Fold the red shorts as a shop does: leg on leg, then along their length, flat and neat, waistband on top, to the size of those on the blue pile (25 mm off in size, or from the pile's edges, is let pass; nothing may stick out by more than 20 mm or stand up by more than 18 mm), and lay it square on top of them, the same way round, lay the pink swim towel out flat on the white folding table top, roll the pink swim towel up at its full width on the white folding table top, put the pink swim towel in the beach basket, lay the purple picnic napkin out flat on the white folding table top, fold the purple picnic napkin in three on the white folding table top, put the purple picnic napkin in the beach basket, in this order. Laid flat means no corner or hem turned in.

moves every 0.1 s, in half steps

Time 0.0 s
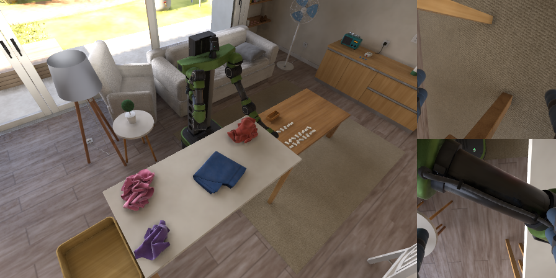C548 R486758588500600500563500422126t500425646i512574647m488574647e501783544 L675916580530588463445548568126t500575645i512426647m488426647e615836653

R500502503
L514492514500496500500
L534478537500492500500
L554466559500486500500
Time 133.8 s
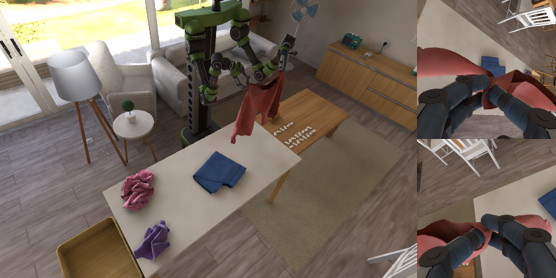C548 R571694538561571463423541451000t500497645i512503646m488506647e514746572 L637694592486570430454433442000t500507646i512495646m488495648e627747663

B500499500
B500490500
B500475500
R490502497500500500500 B500460500
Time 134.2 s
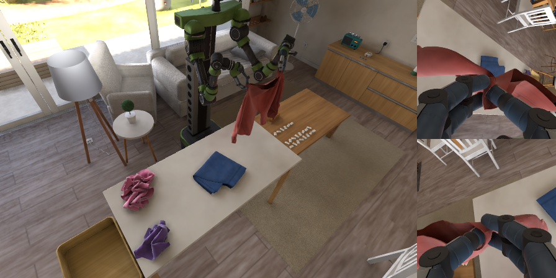C548 R571694538560571463423540451000t500497645i512503646m488506647e511746569 L636694591486570430454433442000t500507646i512495646m488495648e623747660

B500453500
B500453499
R501498502 B500461500
B500475500
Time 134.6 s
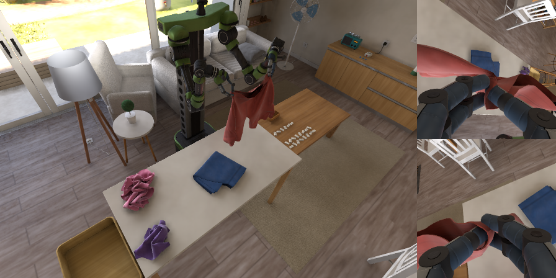C548 R547696520561570464423543452000t500497645i512503646m488506647e499745558 L613693573487571431452435441000t500507646i512495647m488495648e610747650

hold
hold
hold
hold
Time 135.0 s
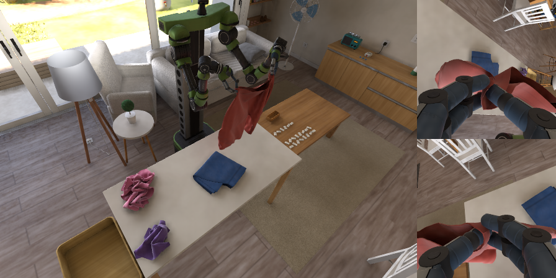C548 R554693526560571463423540450000t500497645i512503646m488506647e501744558 L620694579486569429454432443000t500507646i512495646m488495648e610748652

hold
hold
hold
hold
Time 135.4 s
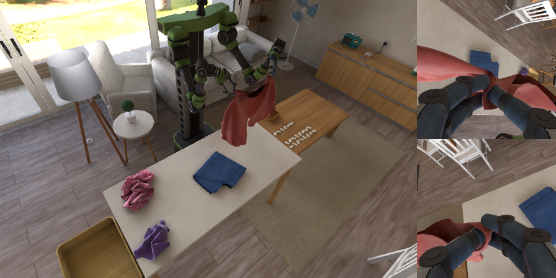C548 R550695520561571464423541452000t500497645i512503646m488506647e499744557 L615694573486571430453434442000t500507646i512495646m488495648e610747650

hold
hold
hold
hold
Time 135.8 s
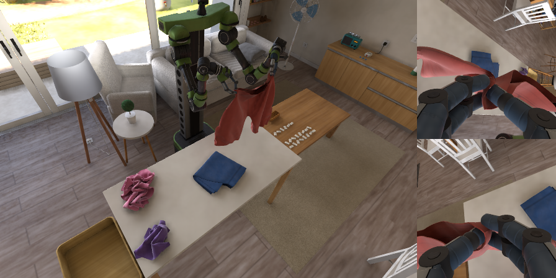C548 R552694524560571463423540451000t500497645i512503646m488506647e500744558 L618694577486570430454433442000t500507646i512495646m488495648e610747651

hold
R499498506 L499500506
R503498510
hold
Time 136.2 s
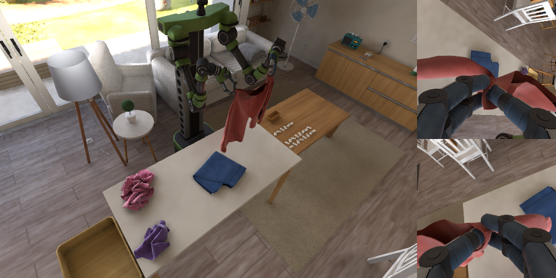C548 R550694522561571463423541451000t500497645i512503646m488506647e500744557 L616694576486570430454433442000t500507646i512495646m488495648e609747650

hold
R502502503500500500500
hold
hold
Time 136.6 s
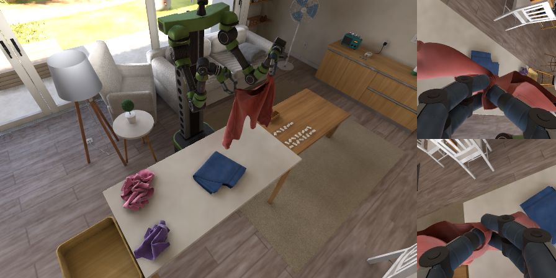C548 R551694523561571464423541451000t500497645i512503646m488506647e500744557 L617694576486570430454433442000t500507646i512495646m488495648e609747651

hold
hold
hold
hold
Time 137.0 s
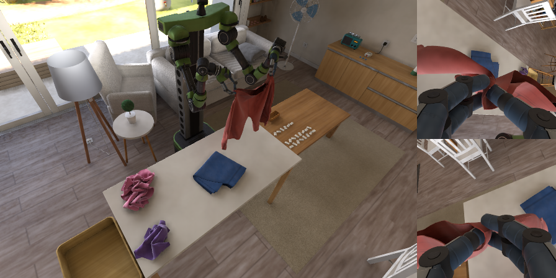C548 R551694523561571464423541451000t500497645i512503646m488506647e500745557 L617694576486570430454433442000t500507646i512495646m488495648e610747651

hold
hold
hold
hold
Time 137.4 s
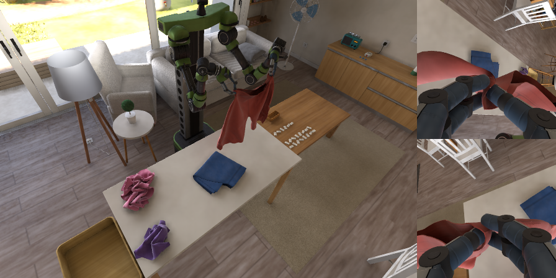C548 R551694523561571464423541451000t500497645i512503646m488506647e500745557 L617694576486570430454433442000t500507646i512495646m488495648e610747650

hold
hold
hold
hold
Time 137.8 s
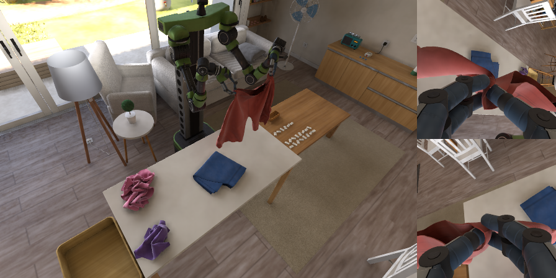C548 R551694523561571464423541451000t500497645i512503646m488506647e500745557 L617694576486570430454433442000t500507646i512495646m488495648e610747651

hold
hold
hold
hold
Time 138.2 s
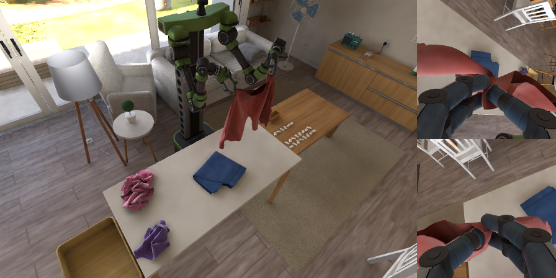C548 R551694523561571464423541451000t500497645i512503646m488506647e500745557 L617694576486570430454433442000t500507646i512495646m488495648e610747651

hold
hold
hold
hold
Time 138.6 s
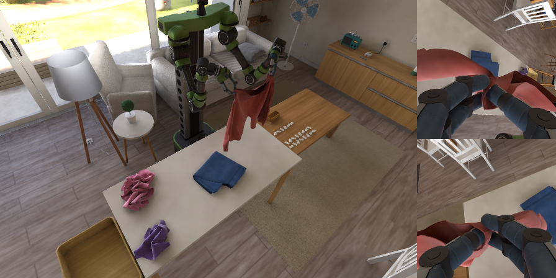C548 R551694523561571464423541451000t500497645i512503646m488506647e500745557 L617694576486570430454433442000t500507646i512495646m488495648e610747651

hold
hold
hold
hold
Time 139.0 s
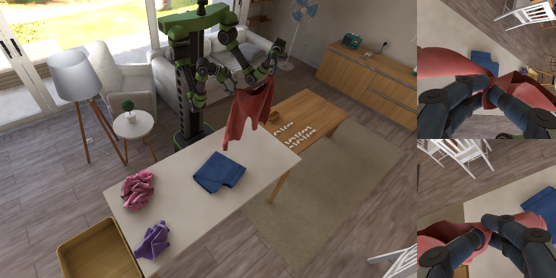C548 R551694523561571464423541451000t500497645i512503646m488506647e500745557 L617694576486570430454433442000t500507646i512495646m488495648e610747651

hold
hold
hold
hold
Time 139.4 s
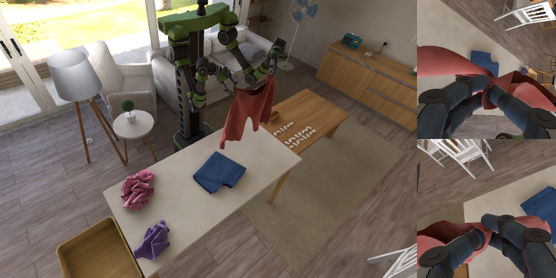C548 R551694523561571464423541451000t500497645i512503646m488506647e500745557 L617694576486570430454433442000t500507646i512495646m488495648e610747651

R489504519503494495500 L491506525493506501500
R478508533506488488500 L481510543488512501500
R466510544509482483500 L472514558486516501500
R463510550510480480500 L468514563486518501500
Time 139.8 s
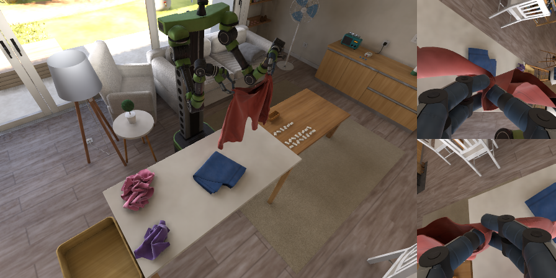C548 R548695526566568468428546449000t500497645i512503646m488506647e495747558 L614695580483567428451430447000t500507646i512495646m488495648e608751655

R463512550511478479500 L467514564486518501500
R464514548512478480500 L468514563486520501500
R465514546512478480500 L468514563484520502500
R463514547512480480500 L468516563484520502500
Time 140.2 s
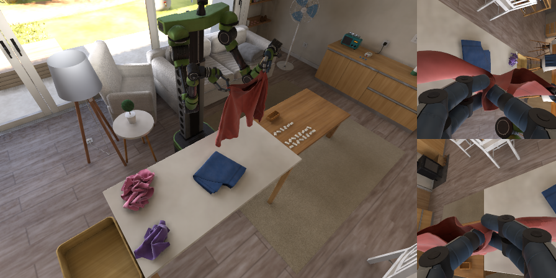C548 R542696533576562479439556445000t500497645i512503646m488506647e486754562 L609696589476561425447427457000t500507646i512495646m488495648e605756662

R463514547511480479500 L468516563484520502500
R464514548512478480500 L467516564486520501500
R464512548512478480500 L468516563486520501500
R464512548511478481500 L467516562486520501500
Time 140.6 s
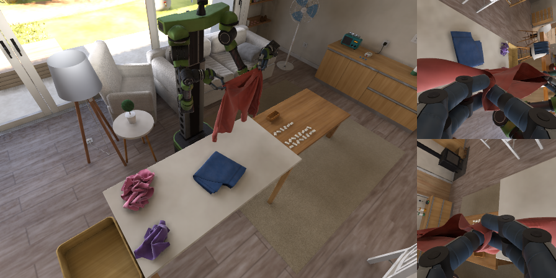C548 R536698541585553494454567442000t500497645i512503646m488506647e479760569 L602698600466553422444423471000t500507646i512495646m488495648e601761669

R463516550513478484500 L466518560484522500500
R461518554513474487500 L462520561484524500500
R458520556514472492500 L460522562483526498500
R456520558512472493500 L460522562483526498500
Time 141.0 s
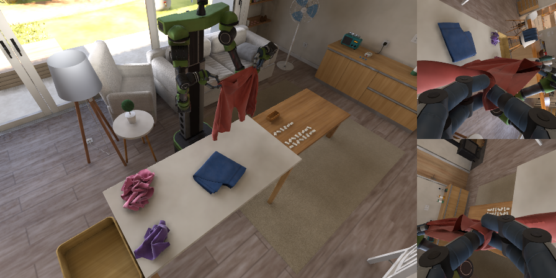C548 R529701550589545509468575442000t500497645i512503646m488506647e474765576 L596701609457546422441421485000t500507646i512495646m488495648e595766675

R456520558513472494500 L460522559483528498500
R456520558513472494500 L460522559485528497500
R456520558513472494500 L459522558485528497500
R456520558513472494500 L457522559485528497500
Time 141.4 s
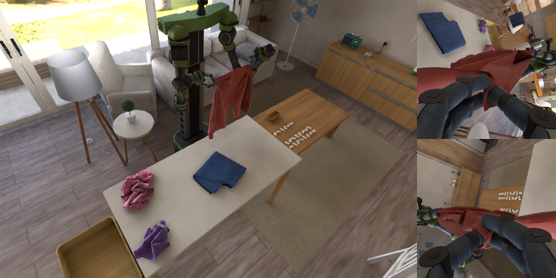C548 R521704559588541525479580444000t500497645i512503646m488506647e470768582 L588704618447540425438421502000t500507646i512495647m488496648e588769679

R456522558513472494500 L459522561483528498500
R459520555513472494500 L460520559484526500500
R473516539 L473516544490520500500
R486508524506488498500 L487510526
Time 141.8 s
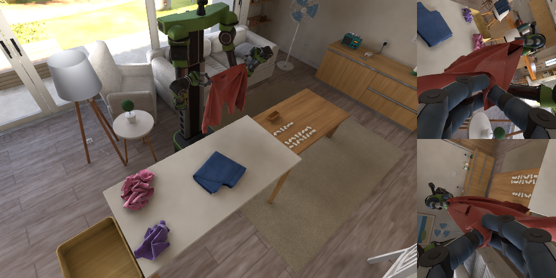C548 R514707568585535540490584447000t500497645i512503647m488506647e469771589 L581707627437534430439423517000t500507646i512495647m488496648e582772682

R497504510
L504504505500502500500
hold
hold
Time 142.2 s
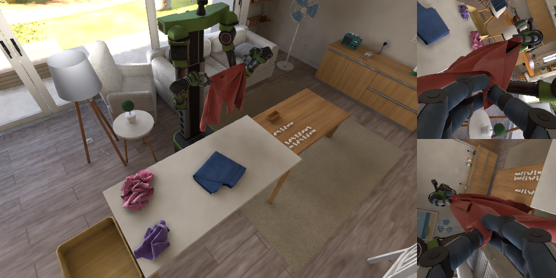C548 R514707568584534542491585448000t500497645i512503647m488506647e469772590 L581707628436534431439423519000t500507646i512495647m488496648e581772682

hold
hold
hold
L502502503
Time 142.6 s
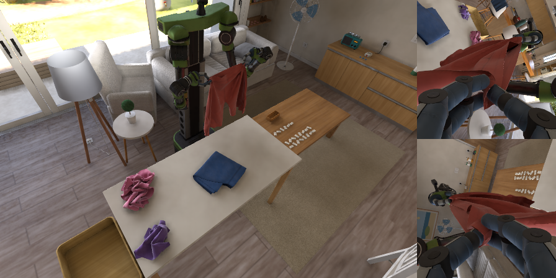C548 R514707569584534542491585448000t500497645i512503647m488506647e469772590 L581707628436534431439423519000t500507646i512495647m488496648e581772682

R502502503
R501518504501502502500 L501518504502498503500
R499538506501508502500 L502540506507492505500
R499556506502512503500 L501558507508490507500
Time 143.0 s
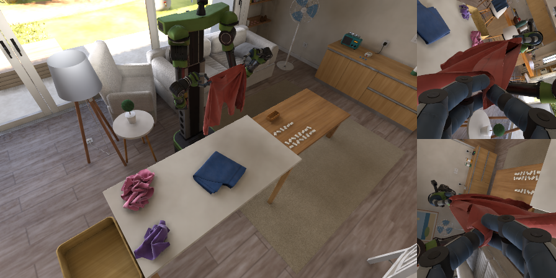C548 R514708568584535542490585449000t500497645i512503647m488506647e468772593 L581708628436534431440422518000t500507646i512495647m488496648e579773683

R501564507502514503500 L501566507509488508500
R501566507504516505500 L499568506509488508500
R501568507504516505500 L501568504509486508500
R501568504502516503500 L501568504509486508500
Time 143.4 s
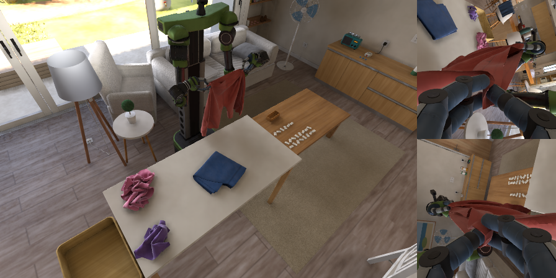C548 R513719569587535534484586452000t500497645i512503647m488506647e467775605 L580720628440534428443419509000t500507646i512495647m488496648e567776687

R501568504502514503500 L502568506509486508500
R502566506502514503500 L501566507510488510500
R501566507504516505500 L499568508510488510500
R501568507504516505500 L499568506509486508500
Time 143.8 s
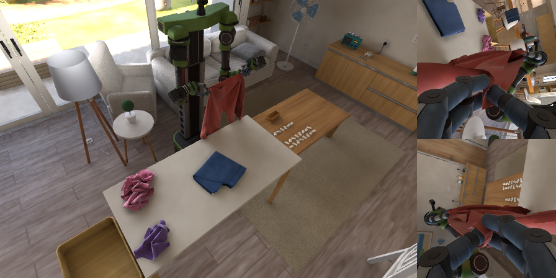C548 R513730569589536527479586454000t500497645i512503646m488506647e467777618 L580730629444535425447415501000t500507646i512495646m488496648e556777689

R501568507504516505500 L499568506509486508500
R501568507502516503500 L501568507511486507500
R502568506502516503500 L501568507512488509500
R504568505502516506500 L502568506513486507500
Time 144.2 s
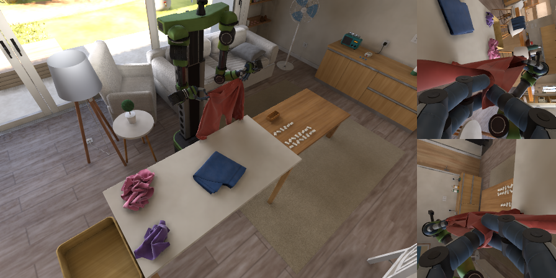C548 R513741570591537520474587458000t500497645i512503646m488505647e468776630 L580741629448537423451413492000t500507646i512495646m488496648e546776691

R505568503502518509500 L502568503514484504500
R505566503501518512500 L501568502517482502500
R505566503500520513500 L501566502518480501500
R504566505500520513500 L500566503518480501500
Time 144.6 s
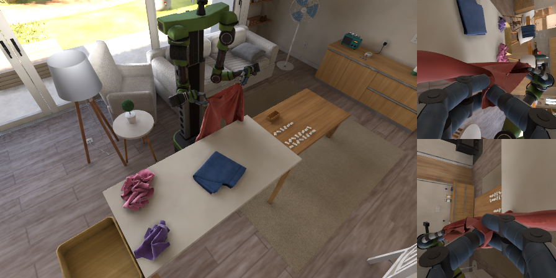C548 R513752569590542511465586462000t500497645i512503646m488505647e470775640 L580752629454542422454413480000t500507646i512495646m488496648e538775692

R502566503500520513500 L501566502518480501500
R502562503500518513500 L502566503517480499500
R504544502500512510500 L504566502517482499500
L502550503513486500500
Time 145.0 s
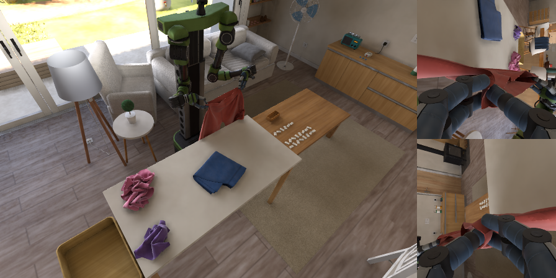C548 R513762569588547502456583466000t500497645i512503646m488505647e471773648 L580762629463550421457416467000t500507646i512495646m488495648e530774693

R504510502 L502532503508492501500
hold
hold
hold
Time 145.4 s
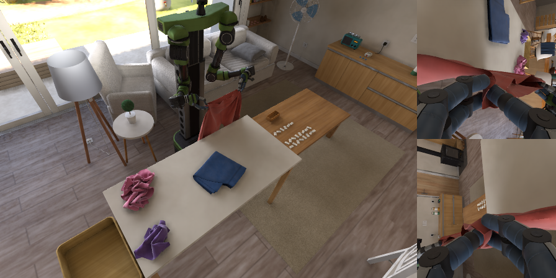C548 R513763569587548501455583466000t500497645i512503646m488505647e471772648 L580766629466553422458417463000t500507646i512495646m488495648e528773693

hold
hold
hold
hold
